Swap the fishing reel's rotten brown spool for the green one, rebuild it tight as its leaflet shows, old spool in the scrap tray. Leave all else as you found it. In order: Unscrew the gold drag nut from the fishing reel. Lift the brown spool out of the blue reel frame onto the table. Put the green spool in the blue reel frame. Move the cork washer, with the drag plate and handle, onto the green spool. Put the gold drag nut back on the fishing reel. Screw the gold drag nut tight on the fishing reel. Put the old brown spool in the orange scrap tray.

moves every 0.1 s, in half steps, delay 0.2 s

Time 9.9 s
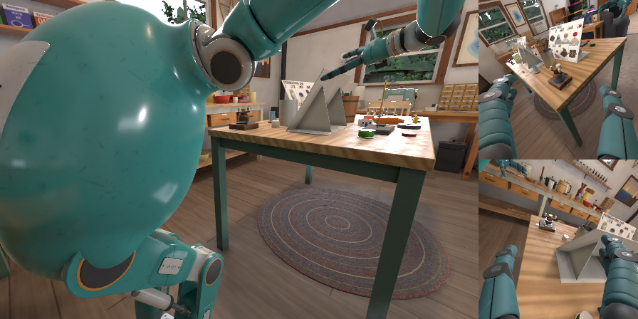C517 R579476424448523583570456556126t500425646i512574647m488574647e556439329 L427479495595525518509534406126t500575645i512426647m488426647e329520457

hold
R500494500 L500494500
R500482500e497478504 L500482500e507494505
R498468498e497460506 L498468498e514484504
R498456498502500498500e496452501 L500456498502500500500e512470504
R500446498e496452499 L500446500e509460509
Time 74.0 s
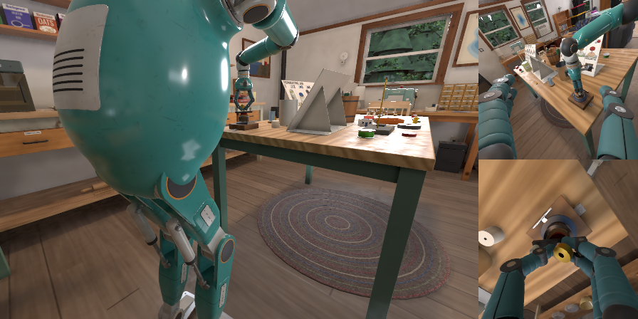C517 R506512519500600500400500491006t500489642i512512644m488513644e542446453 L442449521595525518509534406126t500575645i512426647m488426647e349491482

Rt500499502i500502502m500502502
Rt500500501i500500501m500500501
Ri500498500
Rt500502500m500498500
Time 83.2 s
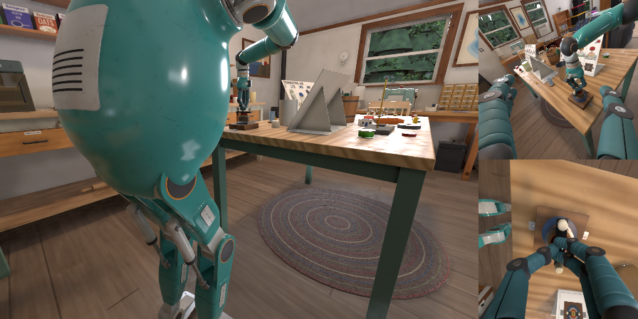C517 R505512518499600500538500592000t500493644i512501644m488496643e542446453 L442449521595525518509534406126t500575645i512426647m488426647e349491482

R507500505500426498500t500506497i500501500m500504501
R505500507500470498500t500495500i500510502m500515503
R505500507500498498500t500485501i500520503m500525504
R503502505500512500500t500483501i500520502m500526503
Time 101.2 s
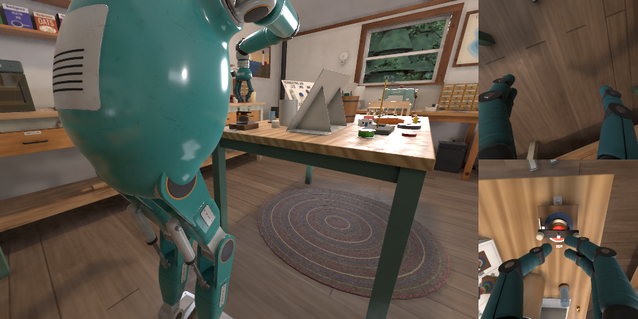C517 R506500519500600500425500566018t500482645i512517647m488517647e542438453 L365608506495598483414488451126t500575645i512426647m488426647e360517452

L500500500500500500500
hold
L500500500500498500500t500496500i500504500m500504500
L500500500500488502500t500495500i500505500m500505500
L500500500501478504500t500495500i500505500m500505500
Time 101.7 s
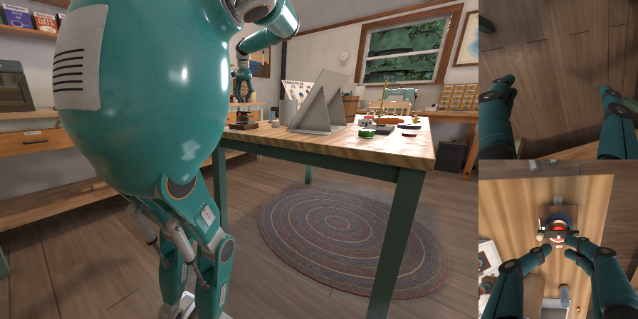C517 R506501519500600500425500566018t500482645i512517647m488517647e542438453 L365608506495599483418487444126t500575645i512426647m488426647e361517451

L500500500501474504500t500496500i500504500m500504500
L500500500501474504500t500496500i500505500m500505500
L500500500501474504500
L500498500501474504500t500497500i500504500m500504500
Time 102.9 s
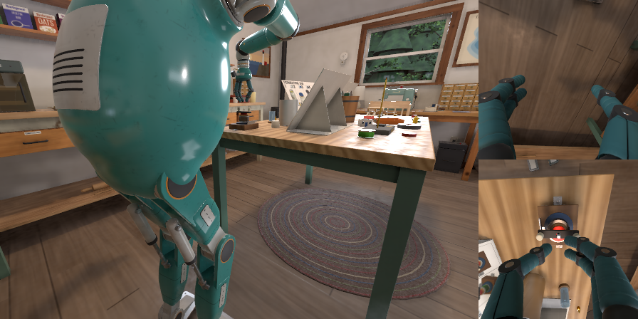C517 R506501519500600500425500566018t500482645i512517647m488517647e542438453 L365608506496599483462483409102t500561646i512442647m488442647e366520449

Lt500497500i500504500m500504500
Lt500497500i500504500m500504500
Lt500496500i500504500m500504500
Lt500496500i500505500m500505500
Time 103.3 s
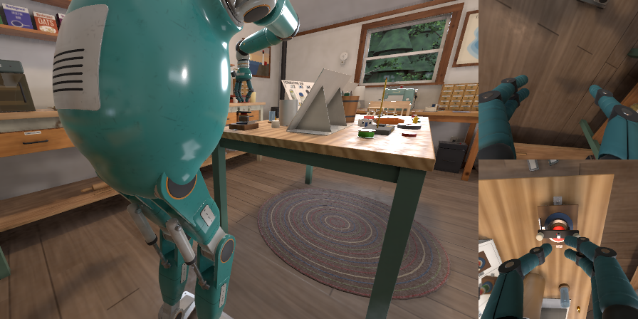C517 R506501519500600500425500566018t500482645i512517647m488517647e542438453 L365608506495598483468483407093t500557646i512447647m488447647e366520449

Lt500496500i500505500m500505500
Lt500496500i500505500m500505500
Li500505500m500505500
Lt500496500i500505500m500505500
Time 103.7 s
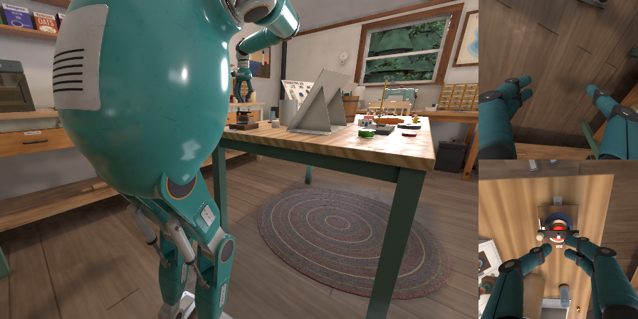C517 R506501519500600500425500566018t500482645i512517647m488517647e542438453 L365608506495598483468483407084t500553646i512452647m488452647e366520449

Lt500496500i500505500m500505500
Lt500496500i500505500m500505500
Lt500496500i500505500m500505500
Lt500496500i500505500m500505500
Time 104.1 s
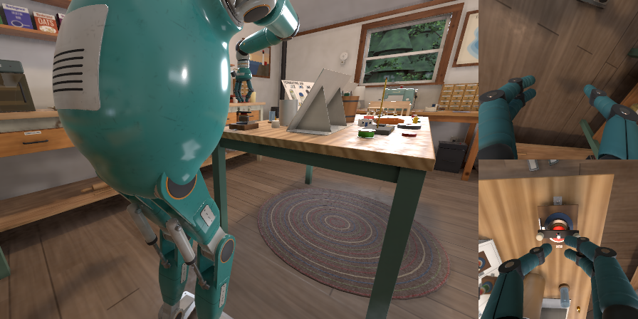C517 R506501519500600500425500566018t500482645i512517647m488517647e542438453 L365608506495598483468483407074t500549646i512457647m488457647e366520449

Lt500496500i500505500m500505500
Lt500496500i500505500m500505500
Lt500496500i500505500m500505500
Lt500495500i500505500m500505500
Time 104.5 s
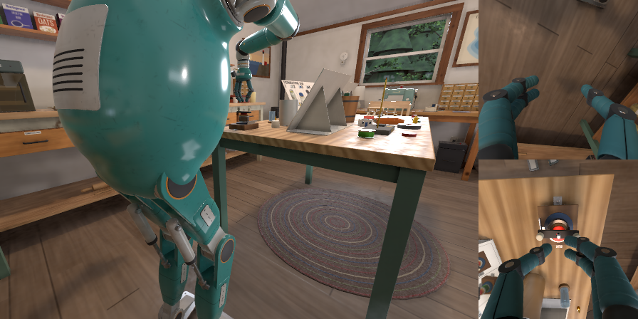C517 R506501519500600500425500566018t500482645i512517647m488517647e542438453 L365608506495598483468483407063t500544646i512463647m488463647e366520449

Lt500495500i500505500m500505500
Lt500495500i500505500m500505500
Lt500495500i500505500m500505500
Lt500495500i500505500m500505500
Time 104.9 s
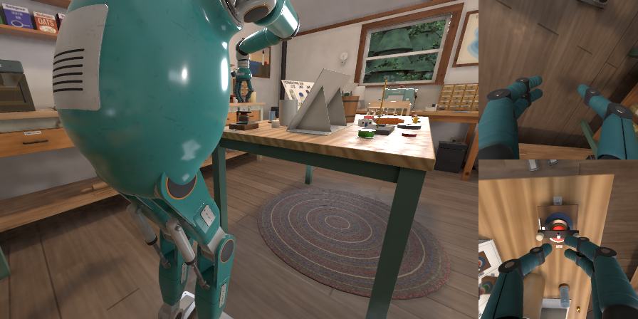C517 R506501519500600500425500566018t500482645i512517647m488517647e542438453 L365608506495598483468483407054t500539646i512468647m488468647e366520449

Lt500495500i500505500m500505500
Lt500494500i500505500m500505500
Lt500494500i500505500m500505500
Lt500494500i500505500m500505500
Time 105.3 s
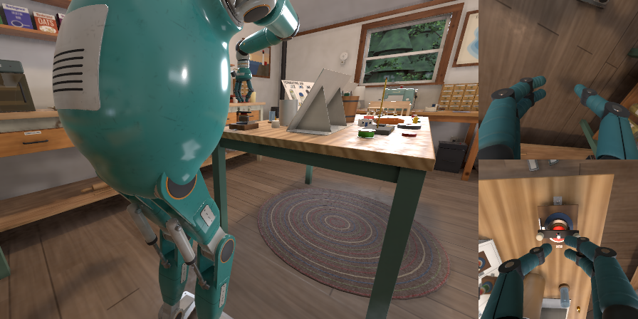C517 R506501519500600500425500566018t500482645i512517647m488517647e542438453 L365608506495598483468483407043t500534646i512474647m488474647e366520449

Lt500494500i500505500m500505500
Lt500494500i500505500m500505500
Lt500494500i500505500m500505500
Lt500494500i500505500m500505500
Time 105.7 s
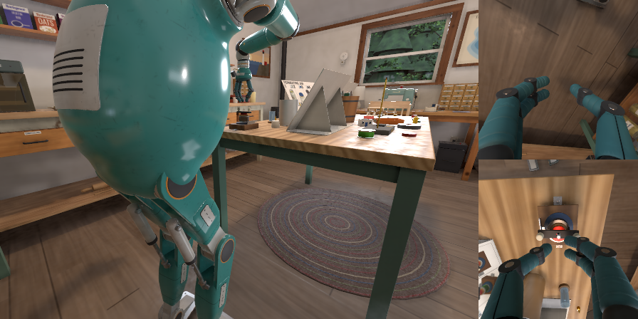C517 R506501519500600500425500566018t500482645i512517647m488517647e542438453 L365608506495598483468483407030t500526646i512479647m488479647e366520449

Lt500494500i500505500m500505500
Lt500494500i500505500m500505500
Lt500494500i500506500m500506500
Lt500494500i500506500m500506500
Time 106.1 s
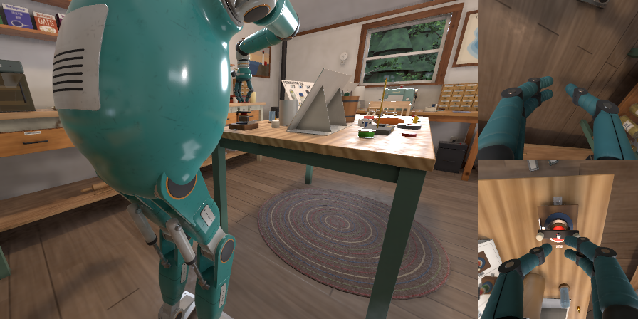C517 R506501519500600500425500566018t500482645i512517647m488517647e542438453 L365608506495598483468483407017t500519646i512485647m488485647e366520449

Lt500494500i500506500m500506500
Lt500494500i500506500m500506500
Lt500494500i500506500m500506500
L500500500499524496500t500494500
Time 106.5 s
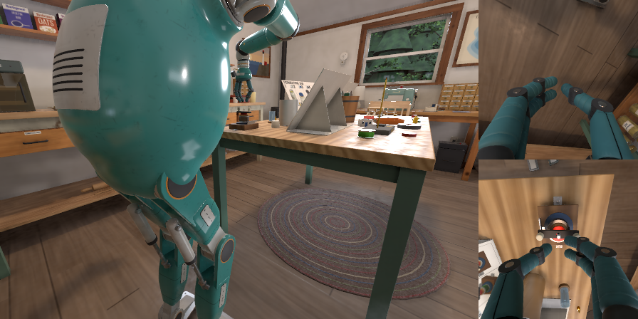C517 R506501519500600500425500566018t500482645i512517647m488517647e542438453 L365608506495598483468483407004t500512646i512491647m488491647e366520449

L500500500496568489500t500497499i500503499m500503499
L498500500495598483500t500493497i500505498m500505498
L498500500495606481500t500493496i500505497m500505497
L500500500495608483500t500488494i500509496m500509496e472480512
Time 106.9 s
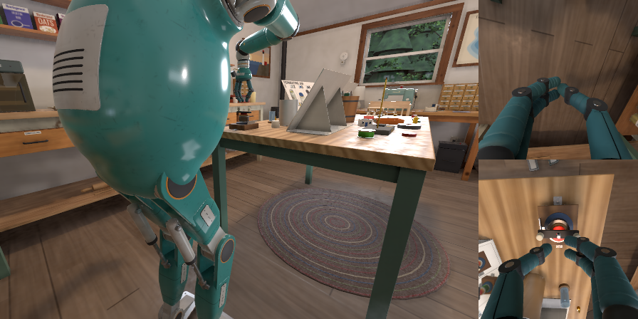C517 R506501519500600500425500566018t500482645i512517647m488517647e542438453 L365608506495598483437484424000t500507646i512496647m488496647e364519450

L502500500495606483500
L500500500495606481500t500489495i500509496m500509496
L498500500495606481500i500508496m500508496
L498500500495608483500t500491496i500507497m500507497
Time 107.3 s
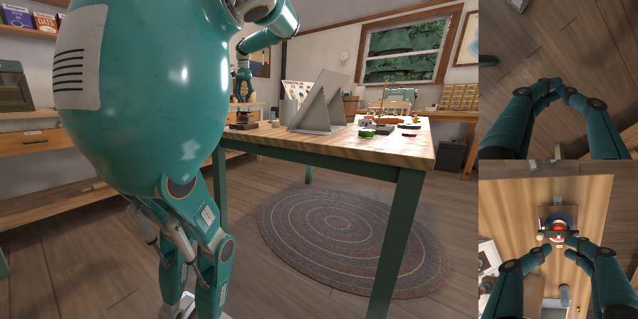C517 R506501519500600500425500566018t500482645i512517647m488517647e542438453 L365608506495598483400494494000t500504644i512498646m488498646e357514453

L500500500495608483500e481480519
L500500500495606481500t500492496i500506497m500506497
L500500500495608481500
L500500500495608483500t500493496i500506497m500506497
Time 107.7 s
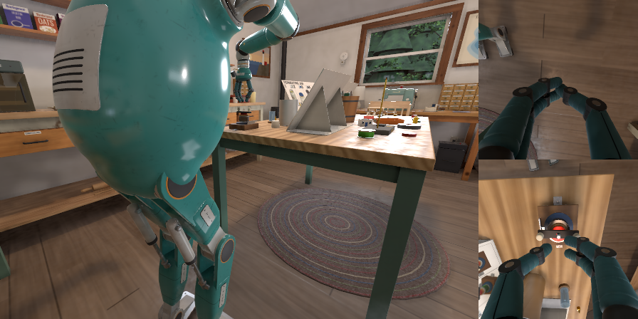C517 R506501519500600500425500566018t500482645i512517647m488517647e542438453 L365608506495599484428508569000t500504644i512498646m488498646e352509457

L500500500495608483500t500492496e491484519
L500500500493606483500
L500500500495606483500t500491496i500507497m500507497
L500500500496584487500
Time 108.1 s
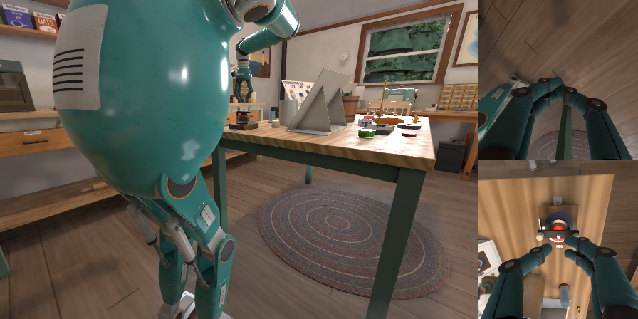C517 R506500519500600500425500566018t500482645i512517647m488517647e542438453 L365608506495599483503517599000t500504644i512498646m488498646e348505462

L500500500497540493500
Lt500493496i500506497m500506497
Lt500493497i500505498m500505498
hold
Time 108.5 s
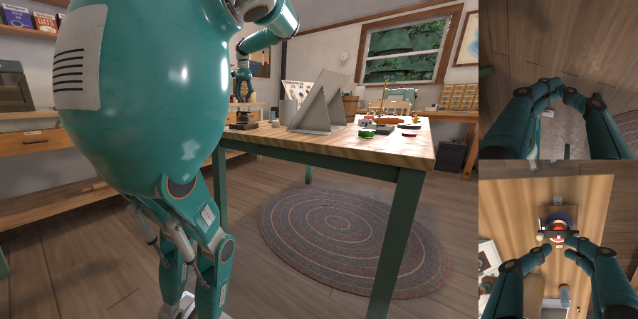C517 R506501519500600500425500566018t500482645i512517647m488517647e542438453 L365608506495598483550517585000t500504644i512498646m488498646e347502466

Lt500492496i500506497m500506497
Lt500494497i500505498m500505498
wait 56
L492500476502506498500
L482500450503512496500
L473502429505516497500
L469502416505520497500
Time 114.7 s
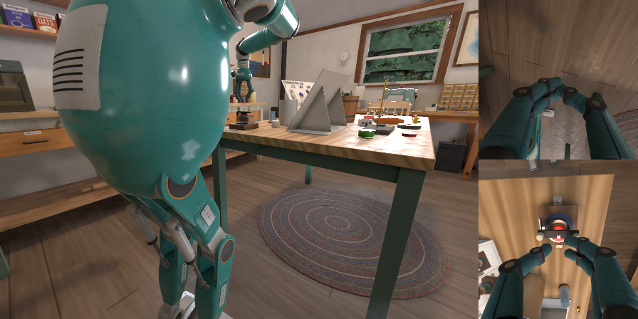C517 R506501519500600500425500566018t500482645i512517647m488517647e542438453 L364608504495599484551516584000t500504645i512497646m488497646e345501464

L464502405505522497500e454472432
L463500401505522497500
L463502399505522497500
L463502403507522495500
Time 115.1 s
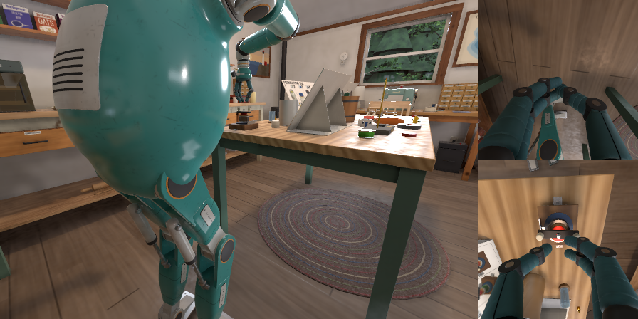C517 R506501519500600500425500566018t500482645i512517647m488517647e542438453 L357608487495599488563512576000t500504645i512497646m488497646e336495452

L461502399507522495500
L461502399505524497500
L463502401505524497500
L465502403507522495500
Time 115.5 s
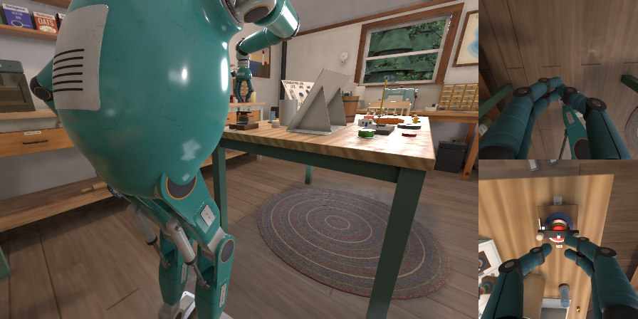C517 R506500519500600500425500566018t500482645i512517647m488517647e542438453 L349608464497600493576507565000t500504645i512497646m488497646e328488437

L466504406505522495500
L469508414505520497500
L480520446504516499500
L490532474502512498500e516522476
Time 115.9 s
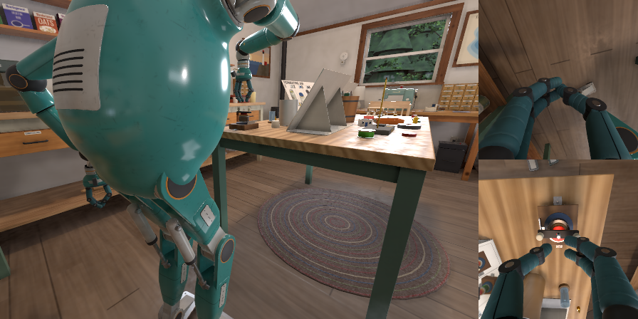C517 R506501519500600500425500566018t500482645i512517647m488517647e542438453 L341609443499600497586502551000t500504645i512497646m488497646e325481425

L497524493502508498500e512518490
Le505508497
hold
hold
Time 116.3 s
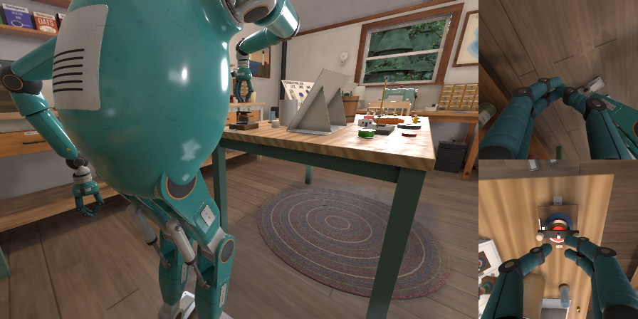C517 R506501519500600500425500566018t500482645i512517647m488517647e542438453 L338613435500600500591500542000t500504645i512497646m488497646e327484419

hold
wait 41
R500500500500492500500t500499500i500501500m500501500
R500502500500482500500t500497500i500503500m500504500
R500502500500476500500
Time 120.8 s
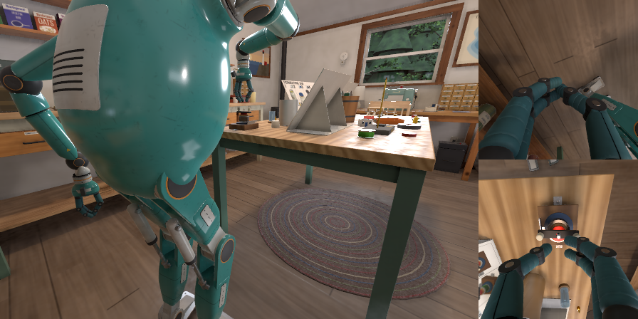C517 R506501519500600500425500566018t500482645i512517647m488517647e542438453 L338613435500600500591500542000t500504645i512497646m488497646e327484419

R500502500500472500500t500497500i500503500
R500502500500468500500t500496500i500504500m500503500
R500504500500466500500m500503500
R500504500500466500500t500496500i500504500m500504500
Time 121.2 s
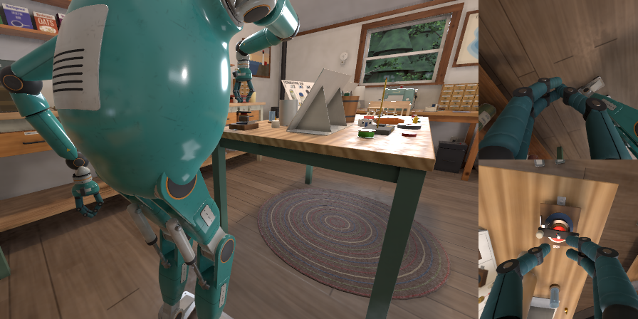C517 R506501519500600500415500552024t500479646i512520647m488520647e542439453 L338613435500600500591500542000t500504645i512497646m488497646e327484419

R500502500500464500500t500497500
R500502500500464500500t500496500i500505500m500505500
R500502500498466500500
R500504500498466500500t500495500i500505500m500505500
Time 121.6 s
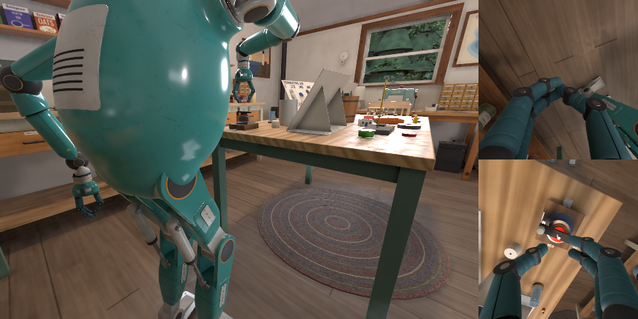C517 R506502519500600500404500528032t500475646i512524647m488524647e542439453 L338613435500600500591500542000t500504645i512497646m488497646e327484419

R500504500500464500500t500497500
R500502500500464500500t500495500i500505500m500505500
R500502500500466500500t500497500i500503500m500503500
R500504500500466500500t500495500i500505500m500505500
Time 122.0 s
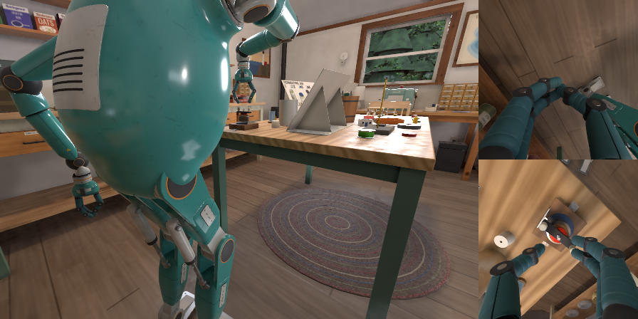C517 R506502519500600500400500501041t500470646i512529647m488529647e542440453 L338613435500600500591500542000t500504645i512497646m488497646e327484419

R500504500500464500500m500503500
R500502500500464500500t500494500i500505500m500506500
R500502500500464500500t500497500m500503500
R500504500500466498500t500495500i500505500m500506500
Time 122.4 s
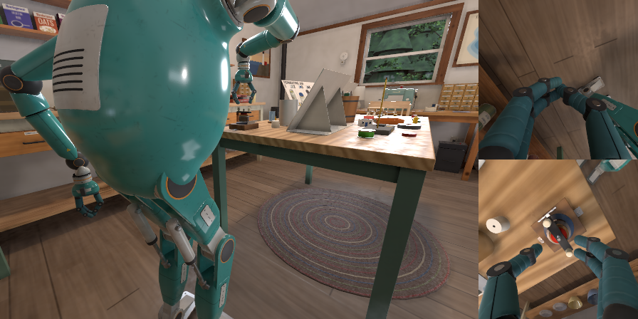C517 R506503519500600500405500470051t500465646i512534647m488533647e542441453 L338613435500600500591500542000t500504645i512497646m488497646e327484419

R500504500500466498500m500503500
R500502500500466500500t500494500i500506500m500506500
R500502500500466500500t500497500i500504500m500503500
R502502500500468500500t500495500i500505500m500505500
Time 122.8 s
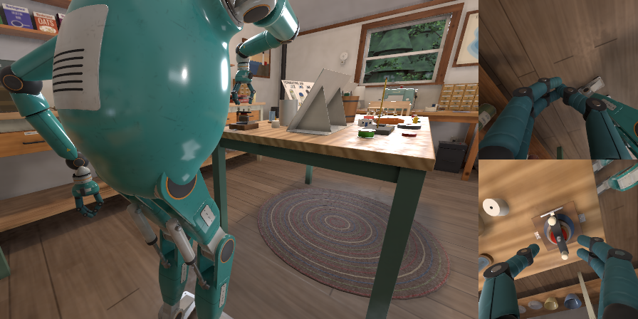C517 R506504519500600500414500449060t500461646i512538647m488538647e542441453 L338613435500600500591500542000t500504645i512497646m488497646e327484419

R500504500500470500500m500504500
R500502500500476500500t500496500i500503500m500504500
R500502500500482500500
hold
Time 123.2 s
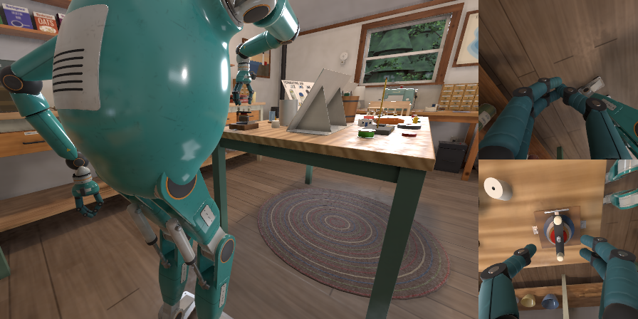C517 R506504519500600500430500429069t500456646i512543647m488543647e542441453 L338613435500600500591500542000t500504645i512497646m488497646e327484419

R500500500500498500500
hold
hold
hold
hold
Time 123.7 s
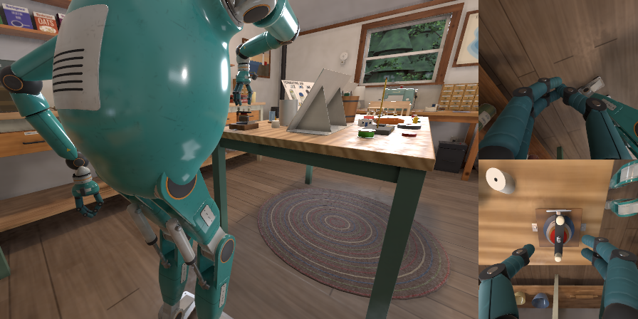C517 R506504519500600500436500423073t500454646i512544647m488545647e542442453 L338613435500600500591500542000t500504645i512497646m488497646e327484419

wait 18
R498518500
R496538499
R498548500
R500548500
R500550500
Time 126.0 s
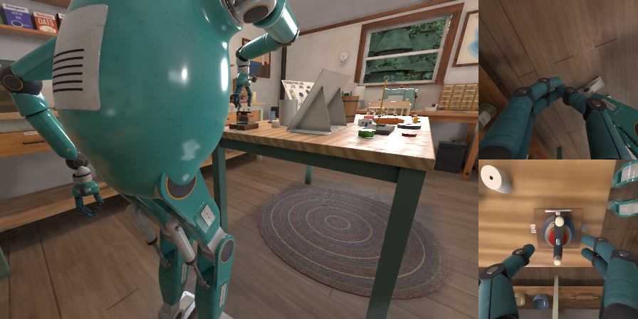C517 R506509518500600500436500423073t500454646i512544647m488545647e542444453 L338613435500600500591500542000t500504645i512497646m488497646e327484419

R498548500
R500542500
R500532500
R500518500
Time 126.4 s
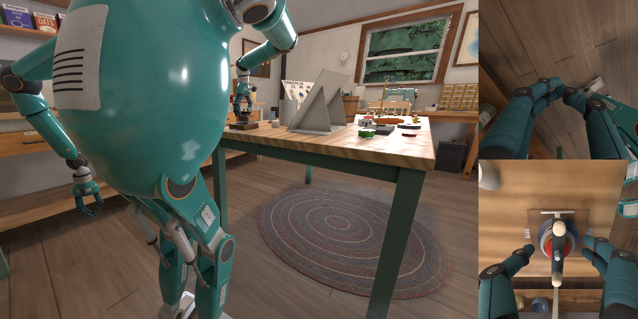C517 R506519518500600500436500424073t500454646i512544647m488545647e541450454 L338613435500600500591500542000t500504645i512497646m488497646e327484419

hold
hold
Rt500504500i500497500m500496500
Rt500505500i500496500
Rm500495500
